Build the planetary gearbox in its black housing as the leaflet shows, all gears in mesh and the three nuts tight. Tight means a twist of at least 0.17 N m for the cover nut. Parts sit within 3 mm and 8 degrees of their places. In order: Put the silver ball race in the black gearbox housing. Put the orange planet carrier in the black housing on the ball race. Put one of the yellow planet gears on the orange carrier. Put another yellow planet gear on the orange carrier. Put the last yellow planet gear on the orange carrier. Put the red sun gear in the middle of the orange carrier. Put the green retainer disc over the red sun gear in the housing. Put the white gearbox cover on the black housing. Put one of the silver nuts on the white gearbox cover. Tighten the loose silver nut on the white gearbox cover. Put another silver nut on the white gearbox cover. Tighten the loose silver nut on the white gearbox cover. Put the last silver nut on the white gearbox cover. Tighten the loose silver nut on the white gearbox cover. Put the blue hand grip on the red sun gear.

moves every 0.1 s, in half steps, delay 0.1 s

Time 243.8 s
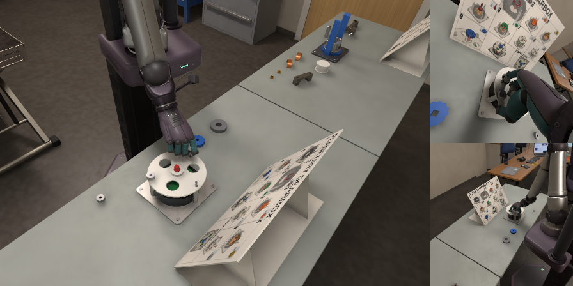C546 R491665401500600500555499417007t515532607i521563609m506545570r490542562l478541556e455529439

Rt501498499i498501499
Rt500497499i499504499
Rt499497500i500504500
Rt495498500i504502500
Rt491500500i509499500
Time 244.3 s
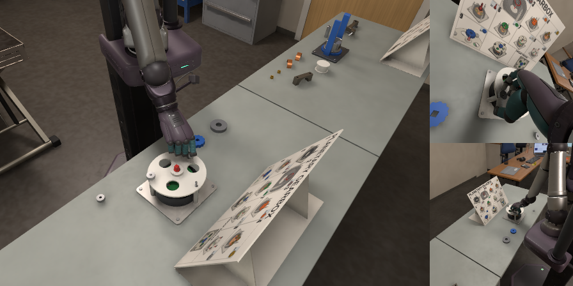C546 R491665400500600500555500417012t517529606i517567608m506545570r490542562l478541556e455529439

Rt488502500i511496500
Rt491504500i509495500
Rt496505500i503495500
Rt502507499i498493498
Rt505508499i495492498
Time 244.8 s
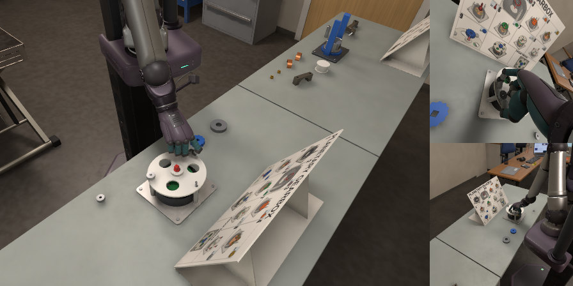C546 R491665400500600500555500417007t504532606i530562609m506545570r490542562l478541556e455529439

Rt506506499
Ri497497499
Rt506504498
Rt507504498i496497498
Rt507504498i495497498
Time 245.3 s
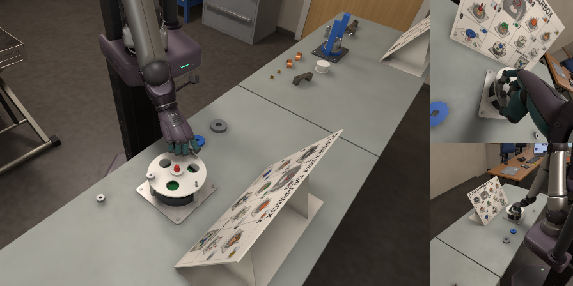C546 R491665401500600500555500417003t507533607i527559608m506545570r490542562l478541556e455529439

Rt508504497i495497497
Rt507504497i495496497
Rt507504497i496494497
hold
Rt502498499i498500499
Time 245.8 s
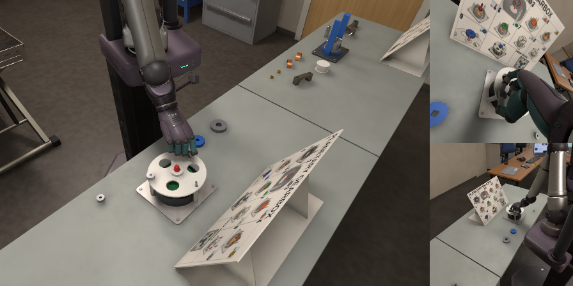C546 R491665401500600500556499417007t516532607i520564609m506545570r490542562l478541556e455529439

Rt500497499i499503499
Rt500497499i500504499
Rt497498500i502503500
Rt493500500i507500500
Rt489501500i511497500
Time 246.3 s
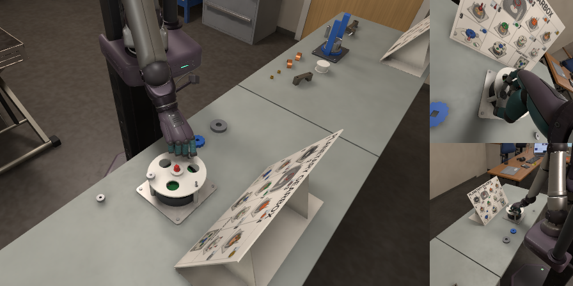C546 R491665400500600500555500417013t517528606i518567608m506545570r490542562l478541556e455529439

Rt489503500i511495500
Rt493504500i505495500
Rt500506500i499494499
Rt504508499i495493498
Rt505508498i495493498
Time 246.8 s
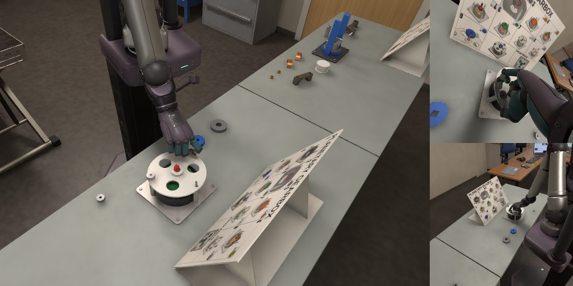C546 R491665400500600500555500417006t504532606i530561608m506545570r490542562l478541556e455529439

Rt506505499i497496499
hold
Rt507504498i497497498
Rt507504498i496497498
Rt508504497i495497498
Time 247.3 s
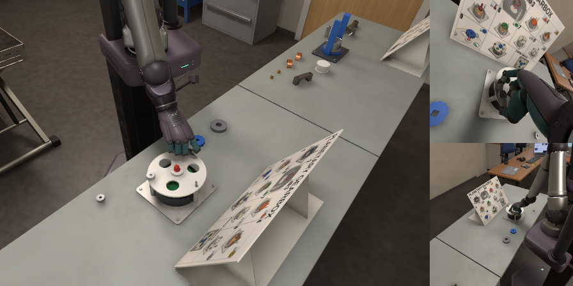C546 R491665401500600500555500417004t508533607i526559608m506545570r490542562l478541556e455529439

Rt507504497i495496497
R500502498t506504497i495495497
Rt505504497
Ri498494497
Rt501498499i499501499
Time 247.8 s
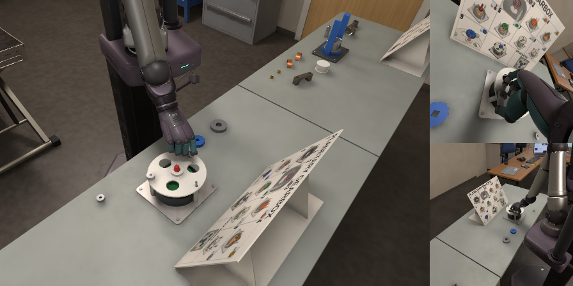C546 R491665401500600500556500417008t517532607i519564609m506545570r490542562l478541556e455529439

Rt500496499i500504499
Rt498497500i501504500
Rt494499500i505502500
Rt490501500i509499500
Rt488502500i511496500
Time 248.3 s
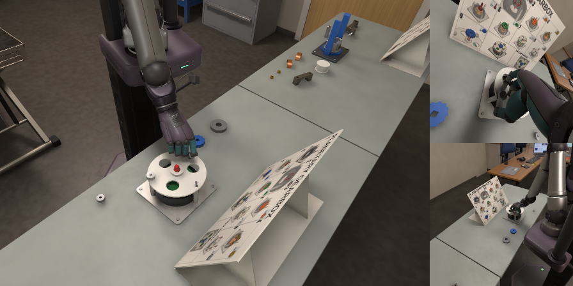C546 R491666400500600500555500417013t516528606i520567608m506545570r490542562l478541556e455530439

Rt491503500i507495500
Rt498505500i502494500
Rt503507499i497493498
Rt505508499i495492498
Rt506506499i496495498
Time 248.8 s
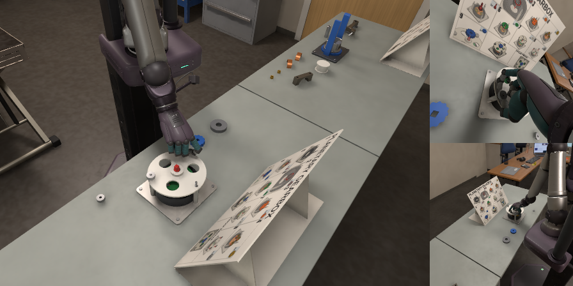C546 R491666400500600500555500417005t505532606i529560608m506545570r490542562l478541556e455530439

hold
Rt506504498i497497498
Rt507504498i496498498
Rt507504497i495498498
Rt508504497i495497498
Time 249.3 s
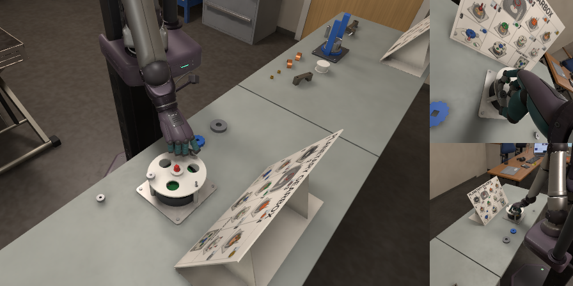C546 R491665401500600500555500417004t509533607i526560609m506545570r490542562l478541556e455529439

Rt507504497i496495498
Rt506504497i497494497
Ri498494497
Rt501499499i498501499
Rt500497499i499504499
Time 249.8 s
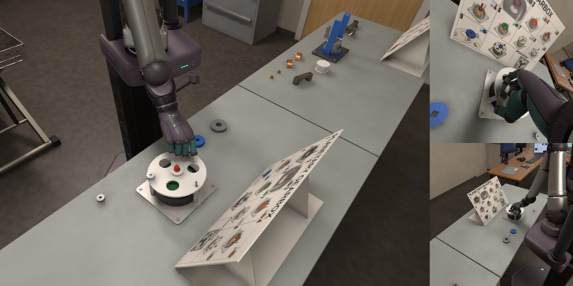C546 R491665400500600500556499417008t518531607i519563609m506545570r490542562l478541556e455530439

Ri500505500
Rt496498500i503503500
Rt492500500i508500500
Rt488502500i511496500
Rt489503500i509495500
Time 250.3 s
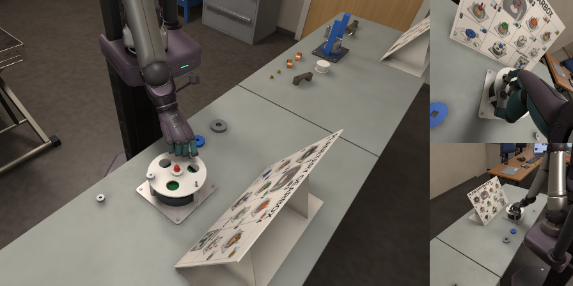C546 R491666400500600500555500417013t514528606i522567609m506545570r490542562l478541556e455530439

Rt495504500i504495500
Rt501506500i498494499
Rt505508499i495492498
Rt506507499
hold
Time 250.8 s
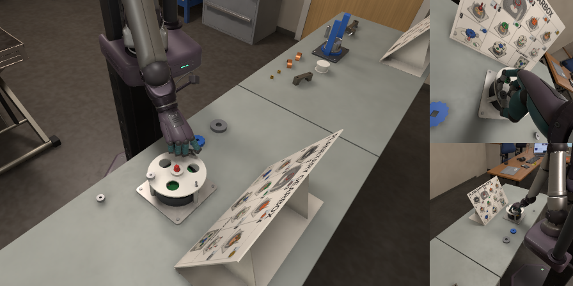C546 R491666401500600500555500417003t505533607i527558608m506545570r490542562l478541556e455530439

Rt506505498i497497498
Rt506504497i496497498
Rt507504497i495497498
Rt508504497i495497498
Rt508504497i496496497
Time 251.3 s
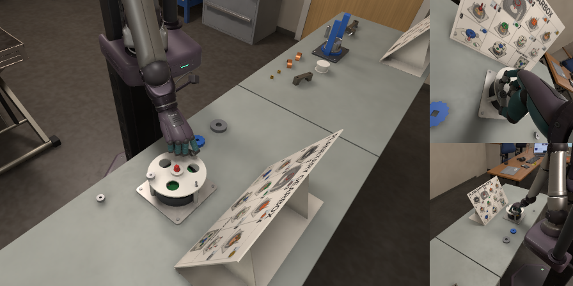C546 R491665401500600500555500417005t509533607i525561609m506545570r490542562l478541556e455529439

Rt507504497i496495497
hold
Rt502498499i498499499
Rt501498499i499502499
Rt500497499i499504499
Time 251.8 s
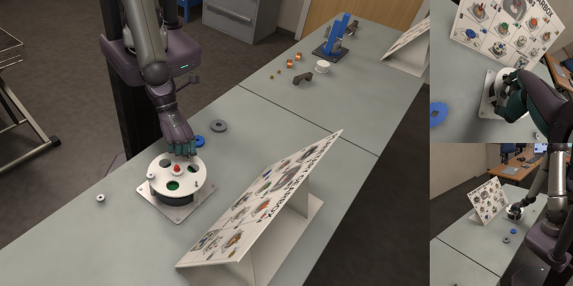C546 R491665400500600500556500417008t517531607i518564609m506545570r490542562l478541556e455530439

Rt498498500i502504500
Rt493499500i506501500
Rt489501500i510498500
Rt488502500i510496500
Rt493504500i506495500
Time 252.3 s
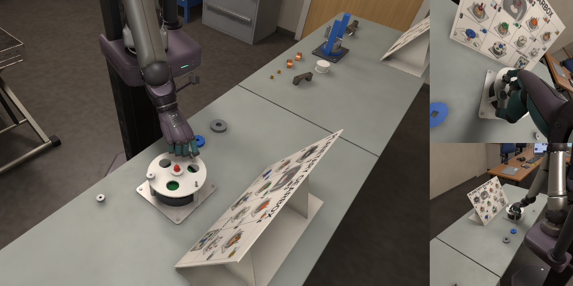C546 R491666400500600500555500417012t511528606i524567608m506545570r490542562l478541556e455530439

Rt499506500i501494500
Rt504508499i496492498
Rt506508499i496492498
Rt506506498i497495498
Rt506505498i497497498
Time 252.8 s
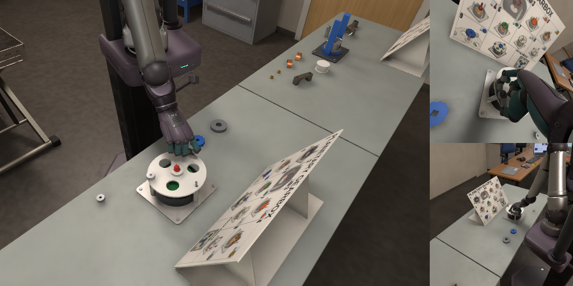C546 R491665401500600500555500417003t506534607i527558608m506545570r490542562l478541556e455530439

Rt506504498i496497498
Rt507504498i496498498
Rt507504498i495497498
Rt508504497i495496497
Rt507504497i495495497
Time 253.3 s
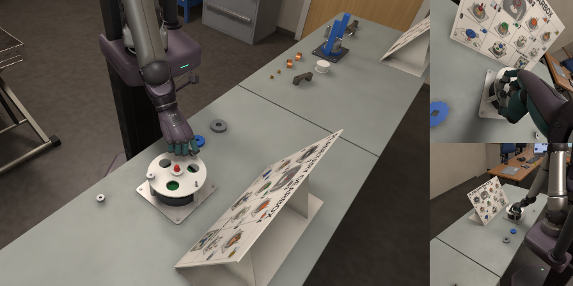C546 R491665401500600500555500417006t510533607i524562609m506545570r490542562l478541556e455529439

Rt506504497
hold
Rt501498499i499501499
Rt500497499i499504499
Ri500504500
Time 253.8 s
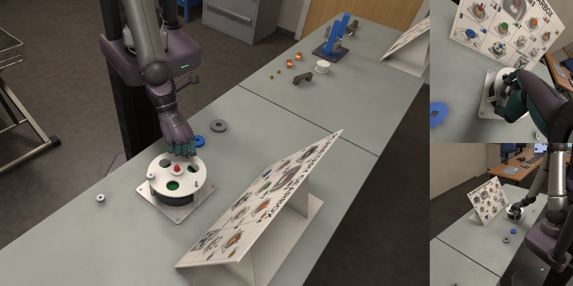C546 R491665400500600500555500417008t517531607i518564609m506545570r490542562l478541556e455530439

Rt496498500i504503500
Rt491500500i509499500
Rt488502500i511496500
Rt490504500i508495500
Rt496505500i503494500
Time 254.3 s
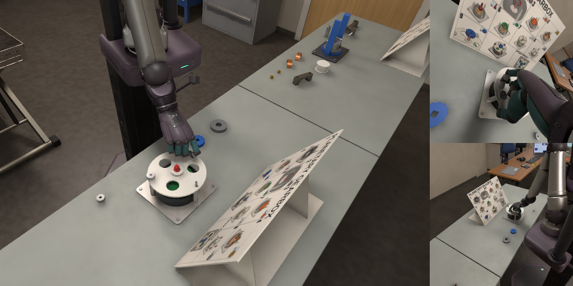C546 R491666400500600500555500417012t509529606i527566609m506545570r490542562l478541556e455530439

Rt502507499i498493498
Rt506508499i496492498
Rt507506499i496495498
Ri497497499
Rt506504498
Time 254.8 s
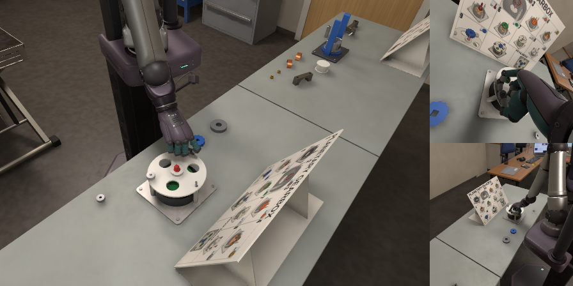C546 R491665401500600500555500417003t506534607i528558608m506545570r490542562l478541556e455529439

Rt506504497i496498498
Rt507504497i495498498
Rt507504497i495497498
Rt506504497i495496497
Rt506504497i496495497
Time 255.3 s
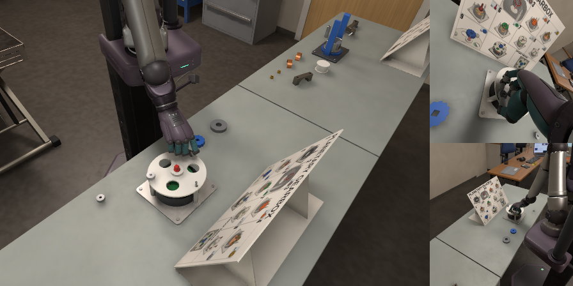C546 R491665401500600500556500417006t513533607i523562609m506545570r490542562l478541556e455529439

hold
Rt501498499i498499499
Rt500497499i499502499
Rt500496500i500504500
Rt498498500i503504500
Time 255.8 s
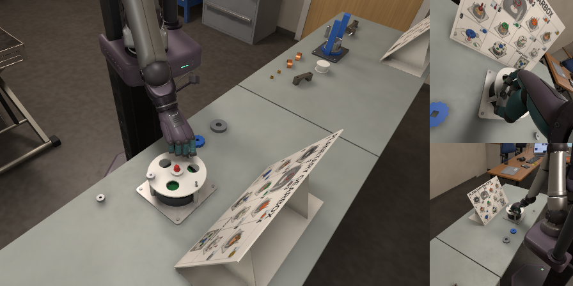C546 R491666400500600500556500417009t517530606i518564608m506545570r490542562l478541556e455530439

Rt493500500i507501500
Rt488502500i510497500
Rt488503500i510495500
Rt493504500i505495500
Rt500506500i499494499
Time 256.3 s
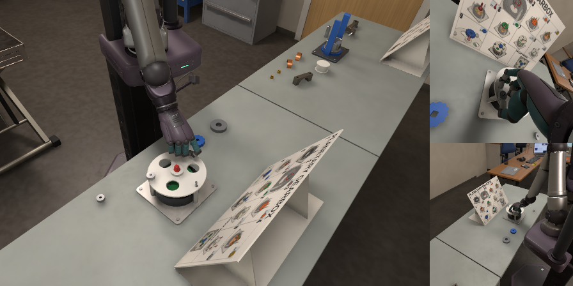C546 R491666400500600500555500417010t506530606i529565609m506545570r490542562l478541556e455530439

Rt505508499i496492498
Rt506508498i496493498
Rt506505499i497496499
Rt506504498
Rt506504498i496497498
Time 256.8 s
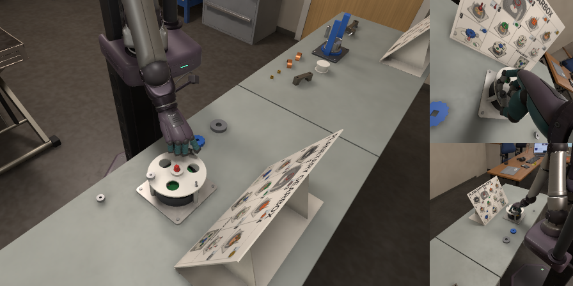C546 R491665401500600500555500417003t506534607i527558608m506545570r490542562l478541556e455529439

Rt507504498i496498498
Rt508504497i495497497
Rt508504497i495496497
Rt507504497i496495497
Rt505504497i497494497
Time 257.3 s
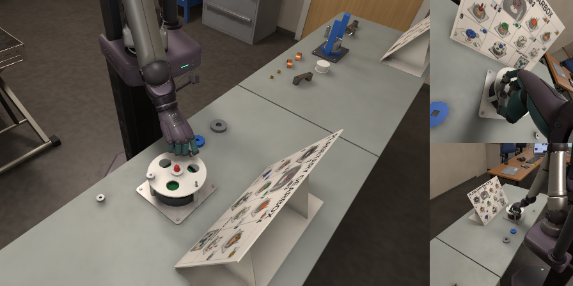C546 R491665401500600500556500417006t514533607i522563609m506545570r490542562l478541556e455529439

hold
Rt501498499i499501499
Rt500497499i499504499
Rt499497500i501504500
Rt494498500i505502500
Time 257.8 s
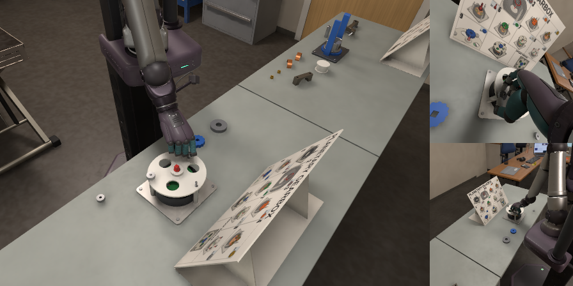C546 R491666400500600500555500417010t518530606i518565608m506545570r490542562l478541556e455530439

R498500502t490500500i510499500
Rt488502500i511496500
Rt491504500i507495500
Rt497505500i501494500
Rt503507499i497493498
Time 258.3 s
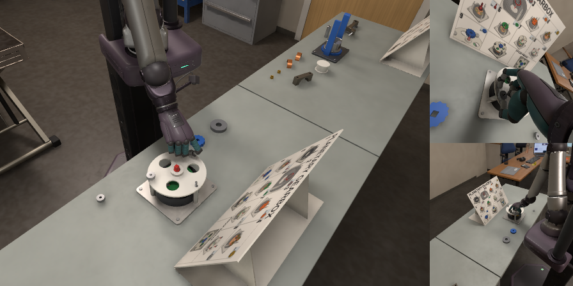C546 R491666400500600500555500417009t505530606i530564609m506545570r490542562l478541556e455530439

Rt506508499i495492498
Rt506506499i496495498
Rt506505499
Rt506504498i497497498
Rt507504497i496497498
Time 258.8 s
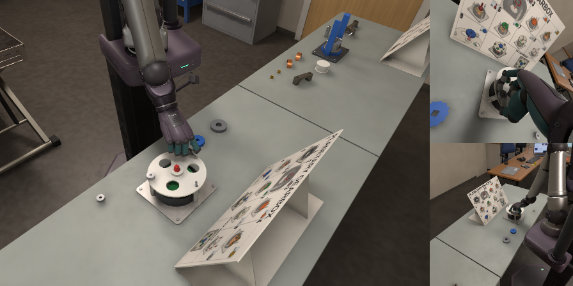C546 R491666401500600500555500417003t507534607i527558608m506545570r490542562l478541556e455530439

Rt507504497i495497498
Rt508504497i495497497
Rt507504497i495495497
Rt506504497
Ri498494497
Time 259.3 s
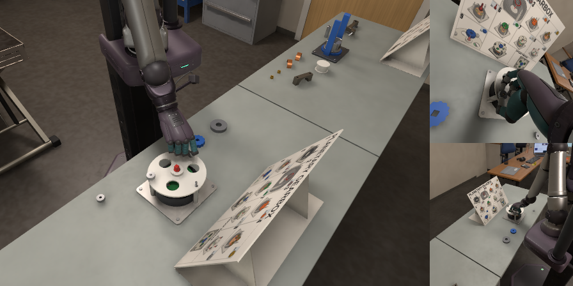C546 R491665401500600500556500417007t515532607i521564609m506545570r490542562l478541556e455530439

Rt501498499i499500499
Rt500497499i499503499
Rt500497500i500504500
Rt496498500i503503500
Rt492500500i508500500
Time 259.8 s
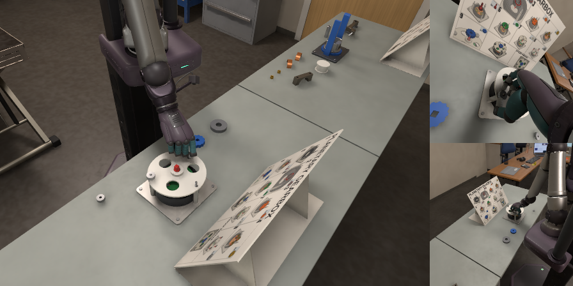C546 R491666400500600500555500417012t518529606i518566608m506545570r490542562l478541556e455530439

Rt488502500i511497500
Rt489503500i509496500
Rt495504500i504495500
Rt501506500i498493499
Rt505508499i495492498
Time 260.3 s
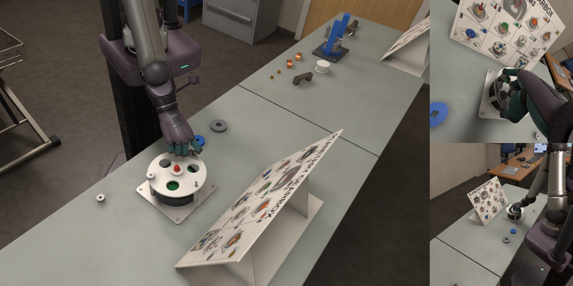C546 R491666400500600500555500417008t504531606i530563609m506545570r490542562l478541556e455530439

Rt506507499i496494498
hold
Rt506504498i497497498
Rt506504498i496497498
Rt507504498i495497498
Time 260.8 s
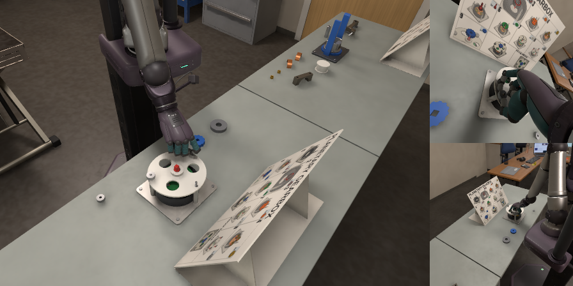C546 R491666401500600500555500417003t507534607i527559608m506545570r490542562l478541556e455530439

Rt508504497
Rt508504497i496495497
Rt507504497i496495497
hold
Rt502498499i498499499
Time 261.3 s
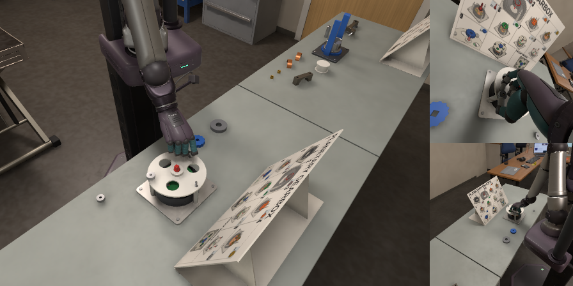C546 R491665401500600500555499417007t515532607i520564609m506545570r490542562l478541556e455530439

Rt501498499i499502499
Rt500497499i499504499
Rt498498500i501504500
Rt494499500i506501500
Rt489501500i510498500
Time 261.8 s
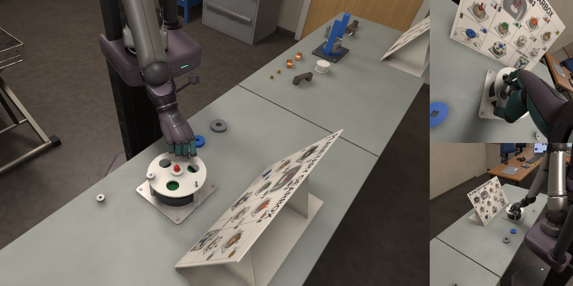C546 R491666400500600500555500417013t517528606i518567608m506545570r490542562l478541556e455530439

Rt489502500i511495500
Rt493504500i507495500
Rt499505500i501494499
Rt504508499i496493498
Rt505508499i494492498
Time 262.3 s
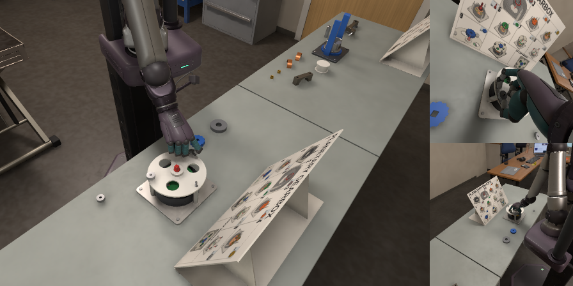C546 R491666400500600500555500417006t505532606i530561608m506545570r490542562l478541556e455530439

Rt505506499i496495499
Rt505505499i497497499
Rt506504498i497497498
Rt507504498i496498498
Rt508504497i496498498
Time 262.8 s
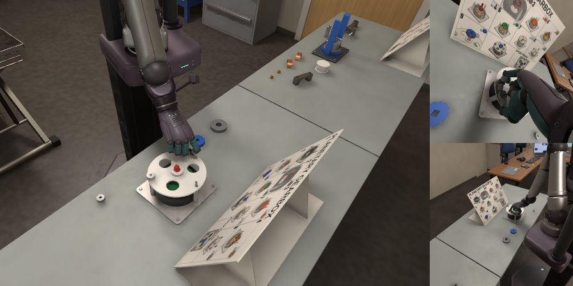C546 R491665401500600500556500417004t507533607i526559609m506545570r490542562l478541556e455529439

Rt508504497i495497498
Rt507504497i496496497
Ri496495497
Rt505504497
Rt501498499i498501499
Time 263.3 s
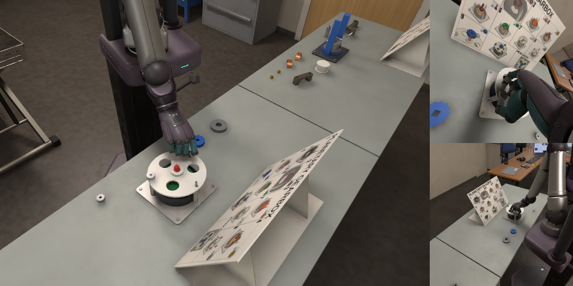C546 R491666401500600500556500417007t516532607i520563609m506545570r490542562l478541556e455530439

Rt500496500i499504500
Rt498496500i500505500
Rt495498500i504503500
Rt491500500i509499500
Rt488502500i511496500
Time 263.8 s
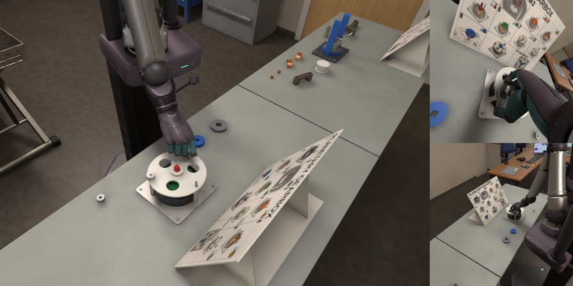C546 R491666400500600500555500417013t516528606i519567609m506545570r490542562l478541556e455530439

Rt490503500i508495500
Rt496504500i503495499
Rt502507500i498493499
Rt505508499i495492498
Rt506506499
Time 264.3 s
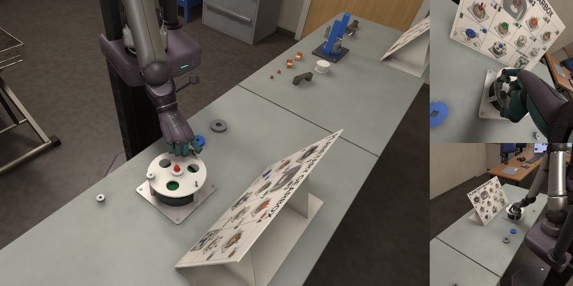C546 R491666400500600500555500417005t505533606i529560608m506545570r490542562l478541556e455530439

hold
Rt506504498i498497498
Ri497497498
Rt506504498
Rt506504498i496497498
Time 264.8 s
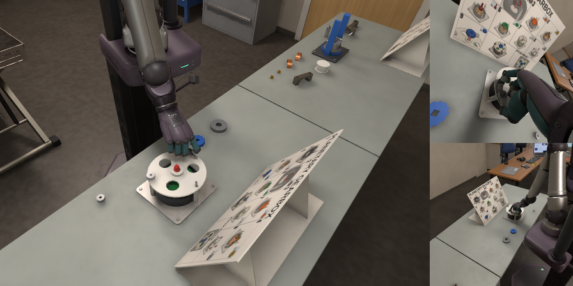C546 R491666401500600500556500417003t507534607i527559608m506545570r490542562l478541556e455530439

Rt505504498
Rt505504498i497497498
hold
Rt499498500i499502500
Rt498497499i501505500
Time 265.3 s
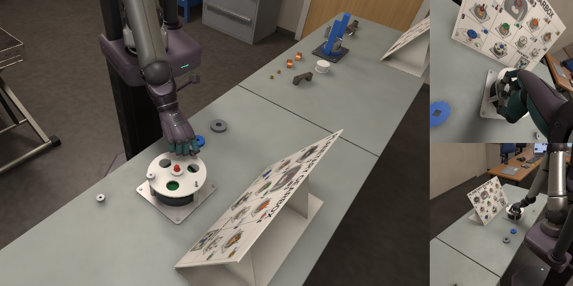C546 R491666401500600500556500417004t513533607i523560609m506545570r490542562l478541556e455530439

Rt498496499i502506500
Rt497498499i503504500
Rt495500500i504500500
Rt494501500i505498500
Rt494502500i505497500
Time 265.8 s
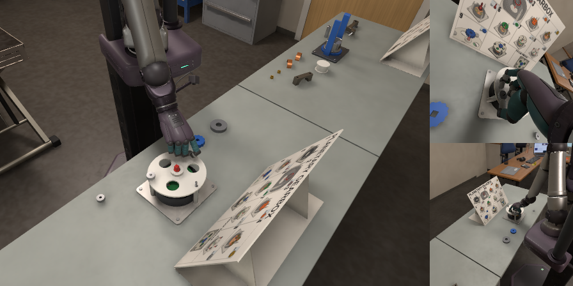C546 R491666400500600500555500417011t509529606i526566609m506545570r490542562l478541556e455530439

Rt497503500i502496500
Rt501505500i498494499
Rt505507499i495493498
Rt506508499i495493498
Rt506505499i497496499
